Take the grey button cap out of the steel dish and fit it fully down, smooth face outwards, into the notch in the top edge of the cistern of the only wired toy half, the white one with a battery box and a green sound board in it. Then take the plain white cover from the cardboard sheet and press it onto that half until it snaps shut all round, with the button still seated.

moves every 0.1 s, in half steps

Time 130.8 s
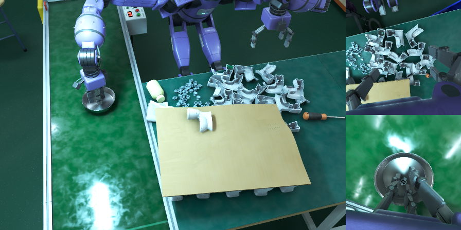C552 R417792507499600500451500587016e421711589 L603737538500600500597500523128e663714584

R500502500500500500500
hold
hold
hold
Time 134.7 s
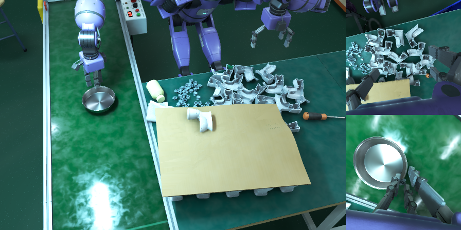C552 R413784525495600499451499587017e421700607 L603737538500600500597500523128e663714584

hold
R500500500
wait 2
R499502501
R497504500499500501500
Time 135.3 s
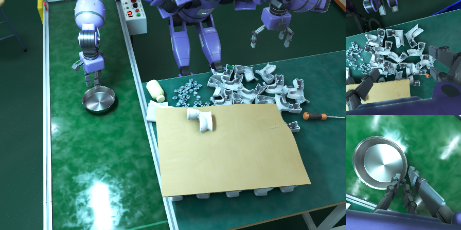C552 R413784525495600499451499587017e421700607 L603737538500600500597500523128e663714584

R497502500500500503500
R497502500500500503500
R499502499498500504500
R499500499500500506500
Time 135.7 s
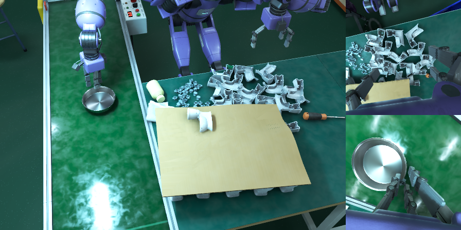C552 R412785525492600498451498587017e421699607 L603737538500600500597500523128e663714584

R500500500500500508500
R501500501498500513500
R503500500498500515500
R503500500498500518500
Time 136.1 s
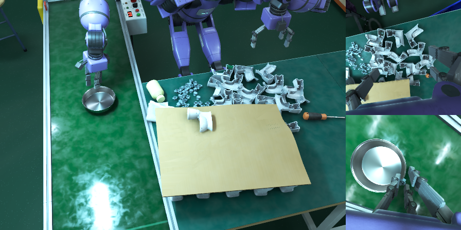C552 R413784525482598497452494587017e421698608 L604737538500600500597500523128e663714584

R503500500498500518500e500500500
R503500500498500518500
R500502500498500518500
R500502500498500518500
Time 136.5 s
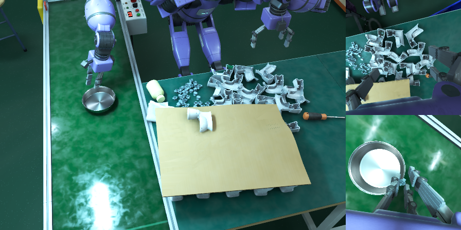C552 R413784525468595495453489587017e422697607 L604737538500600500597500523128e663714584

R503502500498500515500
R503502500498500515500
R503502500498500518500
R503502500498500518500
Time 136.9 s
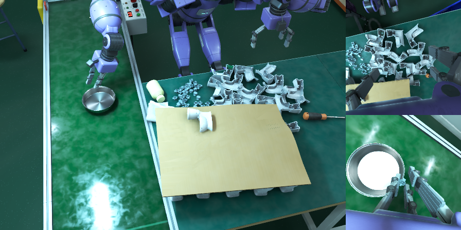C552 R414784525456589493455484588017e422697606 L603737538500600500597500523128e663714584

R503502500498500515500
R503502500498500513500
hold
hold
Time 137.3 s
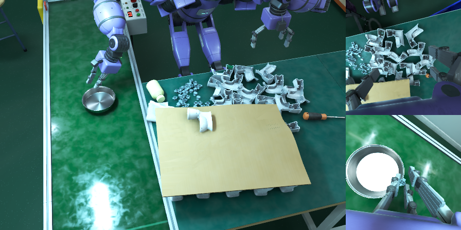C552 R414784526449586492456482588017e422697604 L603737538500600500597500523128e663714584

hold
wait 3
R500504500500502506500
R501504501499502511500
R503504500498500515500
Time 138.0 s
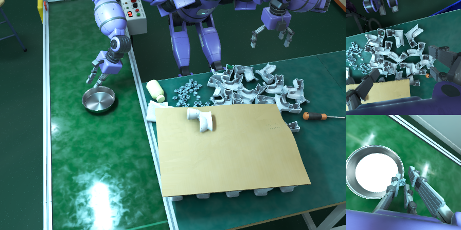C552 R414784526445583492458480588017e422698603 L604737538500600500597500523128e663714584

R503504500498500518500
R504504499498500518500
R504504499498500521500
R506504500498500521500
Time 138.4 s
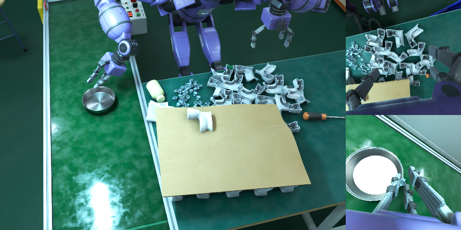C552 R415784526433574491461476589017e422700598 L603737538500600500597500523128e663714584

R504504502498500521500
R503504500498500518500
R503504500498500515500
R501504501498500510500
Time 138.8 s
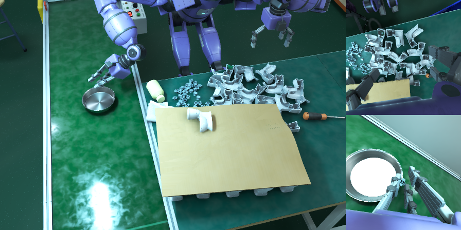C552 R415784526424564489464472589017e422704594 L603737538500600500597500523128e663714584

R500504500
hold
hold
hold
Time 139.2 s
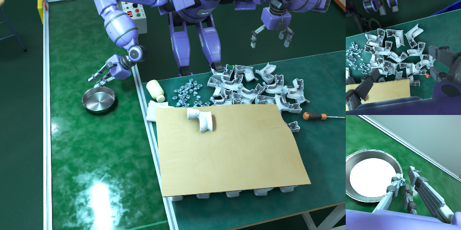C552 R415784526422561489465472589017e422705593 L603737538500600500597500523128e663714584

hold
hold
R501502501500500506500
R503502500499500511500
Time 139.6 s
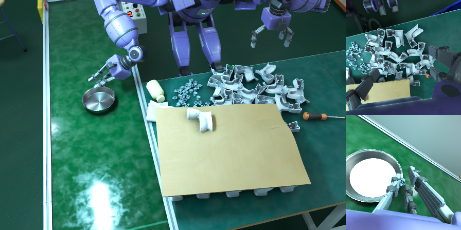C552 R415784526421561489465472589017e422705592 L603737538500600500597500523128e663714584

R503504500499500514500
R503504500499500517500
R501504501498500518500
R501506501498500518500
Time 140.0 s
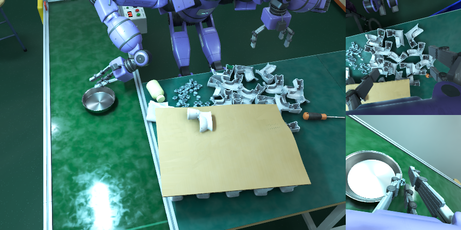C552 R416785526414549488469468590017e422710588 L603737538500600500597500523128e663714584

R501506501498502518500
R503506500498502515500
R501506499499500514500
R501504499498500513500
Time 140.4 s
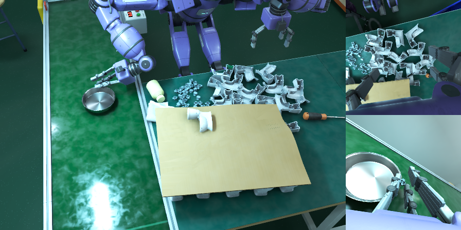C552 R417785526408537488474466591017e422717583 L604737538500600500597500523128e663714584

R500504500498500507500
hold
hold
hold
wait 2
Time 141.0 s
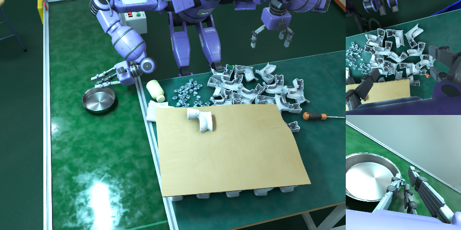C552 R417785526407534487475466591017e422719582 L604737538500600500597500523128e663714584

R500498500
R499492501
R497482500500502497500
R497476500500504494500
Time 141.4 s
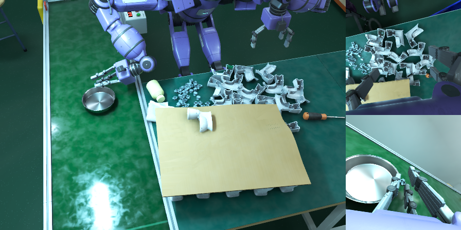C552 R417783526407535488476467591017e422717583 L603737538500600500597500523128e663714584

R497478500498508486500
R496486501494514476500
R494494500490518466500
R494500500488522460500
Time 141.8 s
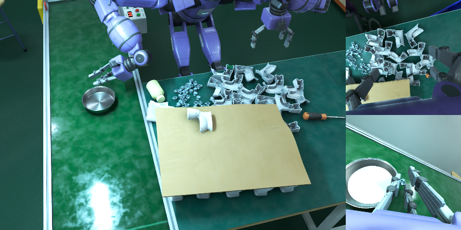C552 R416780526413550494479474594017e422710588 L603737538500600500597500523128e663714584

R494500500489524458500
R494500500491524457500e497474535
R494500500489522458500
R494500500489522458500
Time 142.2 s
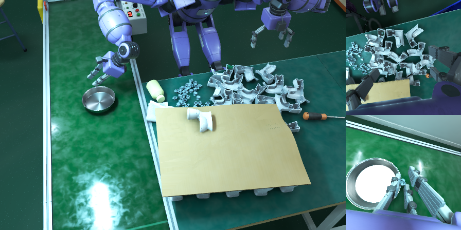C552 R415781526436577504492488599017e422704595 L603737538500600500597500523128e663714584

R493500501489524458500
R494500500489524458500
R494500500489522458500
R496498498488522457500
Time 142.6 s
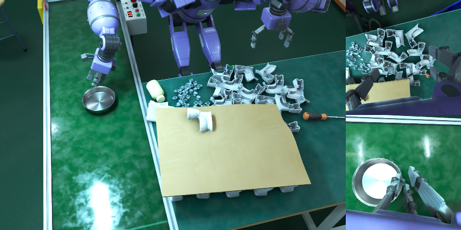C552 R413781526465593506508496600017e422700601 L603737538500600500597500523128e663714584

R494498500488524457500
R494498500489524458500
R496500498488524463500
R497500500486528467500e492506527
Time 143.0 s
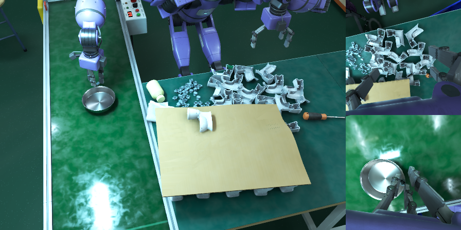C552 R412780525495600501526501597017e421699606 L603737538500600500597500523128e663714584

R498500504483534475500
R501502507481538482500
R504502510479540486500
R505500509478542488500
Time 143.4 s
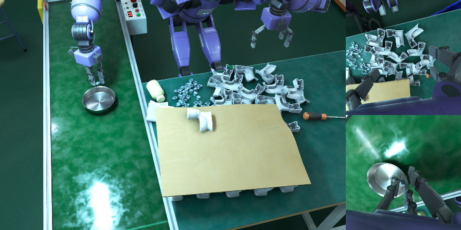C552 R413781527507599485553509584017e421697615 L603737538500600500597500523128e663714584

R502500509478544488500
R501502510478542488500
R502502509478542488500e506490548
R502502509481540488500e506492546
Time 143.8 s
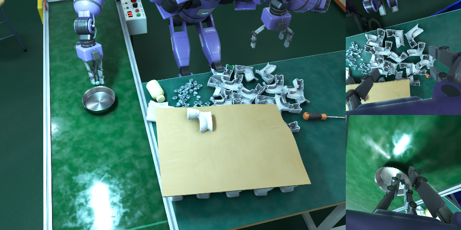C552 R413781529508594467579515560017e422694626 L603737538500600500597500523128e663714584

R501504507485532489500
R501508504488524492500
R501512501493514495500
R500514500
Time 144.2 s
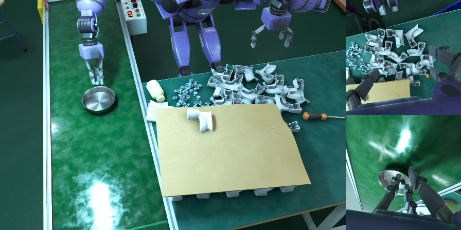C552 R413783530506591458588515546017e424692631 L603737538500600500597500523128e663714584

R499516501
R500516503
R500512500
R501508499
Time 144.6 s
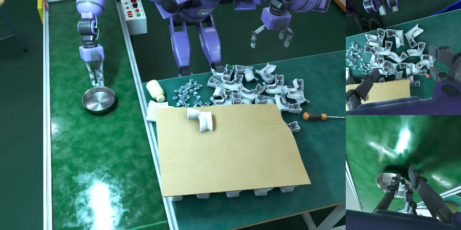C552 R413786530507591459587515546017e423693630 L603737538500600500597500523128e663714584

R500504500
hold
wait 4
R500504503501500501500
R498506504
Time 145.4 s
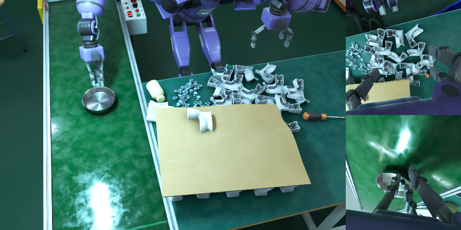C552 R413786530506591458587515546017e423692630 L604737538500600500597500523128e663714584

R498508507
R498506507
R500504506
R498502504
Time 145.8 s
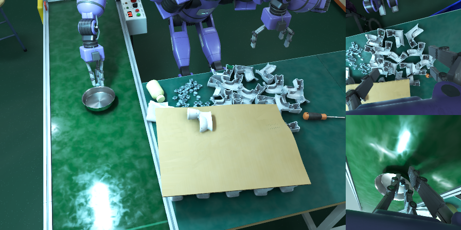C552 R413787531506591458587515546017e424692630 L603737538500600500597500523128e663714584

R498504504
R498504507
R498504507
R500502506
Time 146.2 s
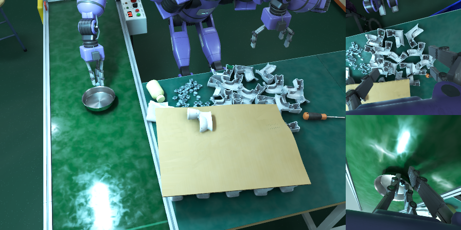C552 R413787532506591459587515546017e424692631 L603737538500600500597500523128e663714584

R500502503
R500502503
R500504503
R500504503
